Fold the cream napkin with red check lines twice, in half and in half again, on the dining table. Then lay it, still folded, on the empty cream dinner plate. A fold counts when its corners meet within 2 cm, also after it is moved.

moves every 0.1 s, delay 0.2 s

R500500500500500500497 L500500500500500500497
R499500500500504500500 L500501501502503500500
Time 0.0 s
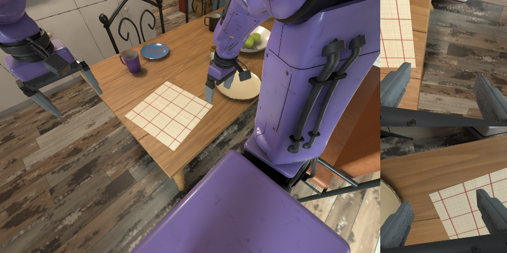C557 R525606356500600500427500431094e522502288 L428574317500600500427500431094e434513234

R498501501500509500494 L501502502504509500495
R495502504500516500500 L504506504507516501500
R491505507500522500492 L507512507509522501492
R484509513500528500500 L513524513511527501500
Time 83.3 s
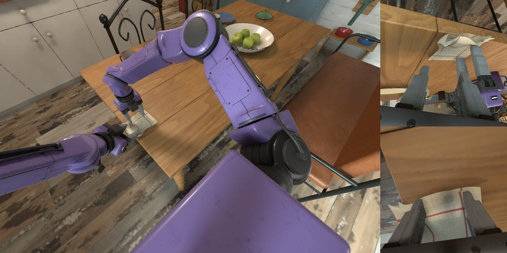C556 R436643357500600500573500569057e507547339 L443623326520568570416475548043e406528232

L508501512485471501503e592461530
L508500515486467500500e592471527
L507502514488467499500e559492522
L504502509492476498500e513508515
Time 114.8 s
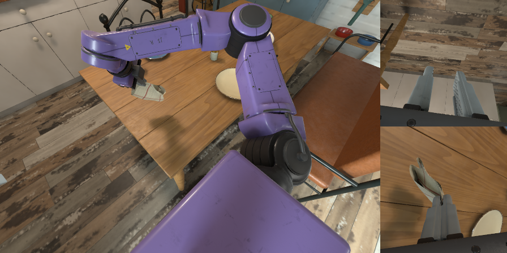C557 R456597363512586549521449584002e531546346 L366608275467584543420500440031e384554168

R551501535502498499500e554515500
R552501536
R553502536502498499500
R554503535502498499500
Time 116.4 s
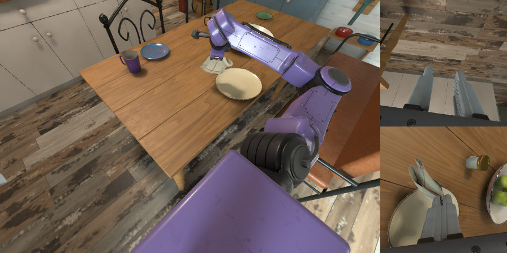C557 R530602410508581558511441580002e590575330 L365608275467584543420500440031e384554168

R550509527
R543508523
R535507518
R528506514
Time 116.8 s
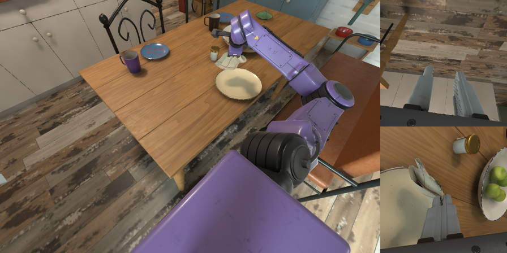C557 R548605421507579561509439579002e595582324 L365608275467584543420500440031e384554168

R518504508
hold
hold
hold
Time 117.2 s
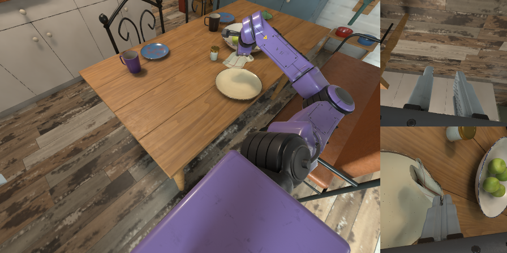C557 R558607425507579561509439579002e596584322 L365608275467584543420500439031e384554168

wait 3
R500507497503499500500
R500515492505499500500e508510486
R501522486507500499500
R501524482508500499500
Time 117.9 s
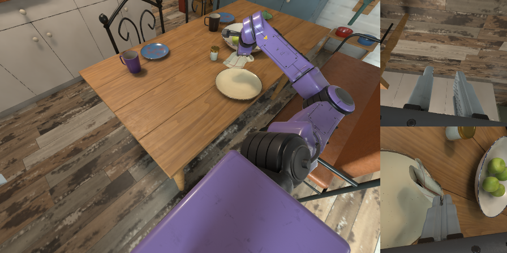C557 R558607425507579562509438578002e596584322 L366608275467584543420500439031e384554168

R501524479508500499500
R500523478508500499500
R500522476507500499500
R500521476507500500500
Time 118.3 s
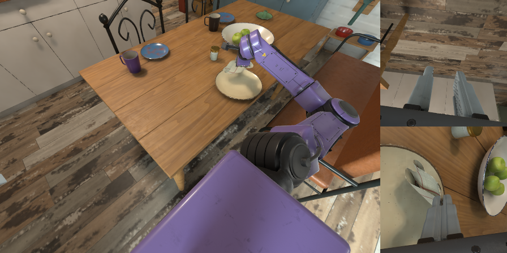C557 R558615419508572569508431572002e600590314 L365607275467584543420500439031e384554168

R501522476507500500500
R501522476508500499500
R501523476508500499500
R501523477507500499500
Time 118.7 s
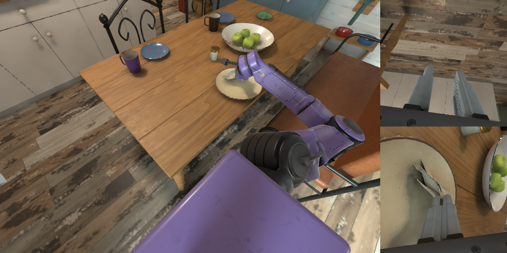C557 R558623411509566575508425565002e603597303 L365607275467584543420500439031e384554168

R500523480506500499500
R500522483506500499500
R500521487e503499485
R500518490e505491493
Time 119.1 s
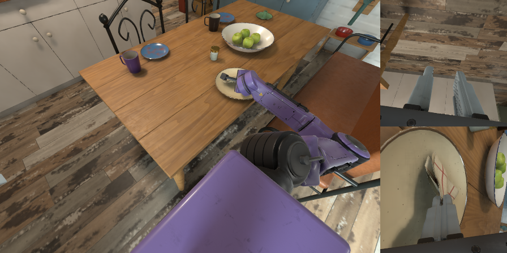C557 R558631403509559580507419558002e604602292 L365607275467584543420500439031e384554168

R500511495e505489499
R500506498e503494500
hold
hold
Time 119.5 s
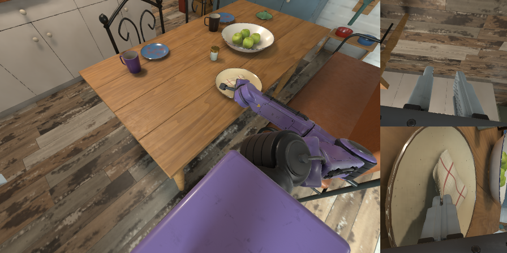C557 R558637399510556582506417555002e605601289 L365608275467584543420500439031e384554168

hold
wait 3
R500498501500500500513
R500496501
R500494498
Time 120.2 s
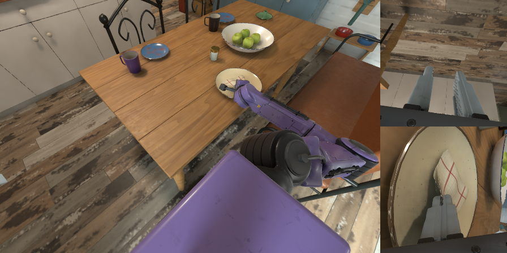C557 R558638399510556582506417556002e605600289 L366608275467584543420500439031e384554168

R499494492
R498493485e505492490
R498491480e508485488
R498490475e509479487
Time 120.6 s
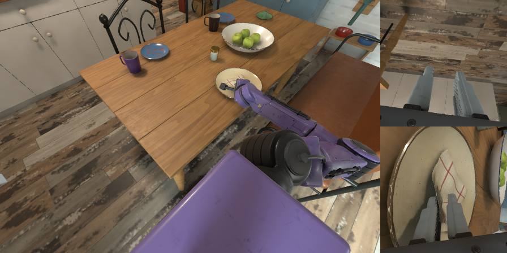C557 R558636398510556582506417556015e606600288 L365608275467584543420500439031e384554168

R497488473499500500500e509476487
R497483475496500501500e508476489
R498477479491500501512e506478495
R499465488485500502500e504480507
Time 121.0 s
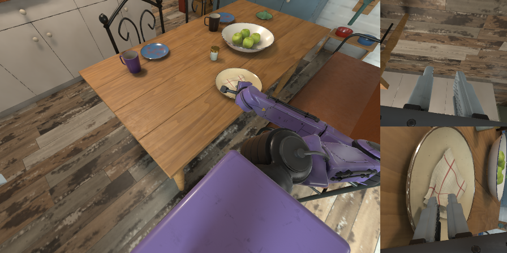C557 R557632389510556582506417556015e608594284 L365608275467584543420500439031e384554168

R500454497481500502517e502480521
R500445505481500502500e499481533
R500443510482500502507
R500447511486500502500
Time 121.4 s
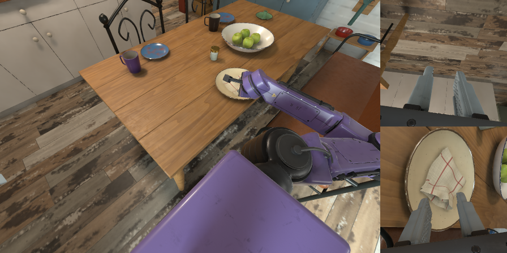C557 R557619386508570571508428569039e610586284 L365607275467584543420500439031e384554168

R499455510489499501500
R500472506493499501500
R500486503
hold
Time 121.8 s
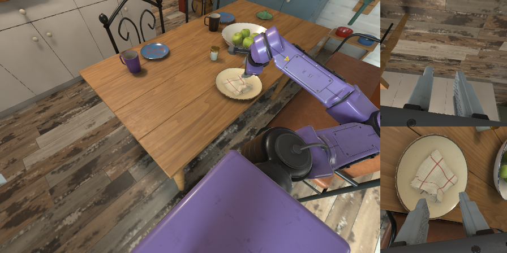C557 R557602389507581558509441580046e609580297 L366607275467584543420500439031e384554168

R500500500
hold
hold
hold
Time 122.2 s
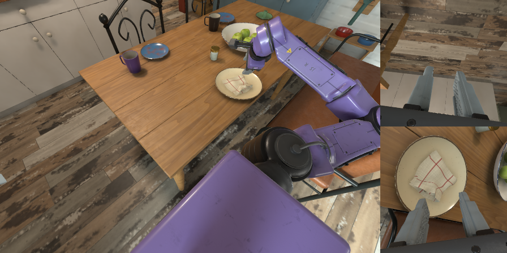C557 R557600389506582557509443582046e608579299 L365607275467584543420500439031e384554168

hold
hold
hold
hold
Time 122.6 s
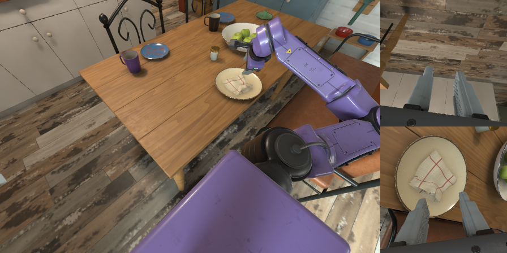C557 R557600389506582557509443582046e609579299 L365607275467584543420500439031e384554168

hold
hold
hold
hold
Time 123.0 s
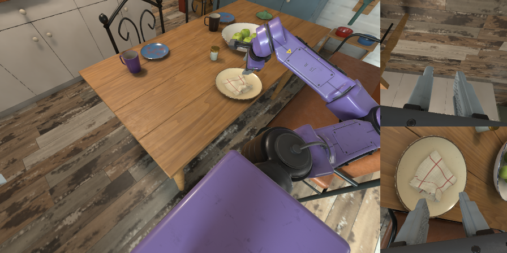C557 R557600389506582557509443582046e609579299 L366607275467584543420500439031e384554168

done
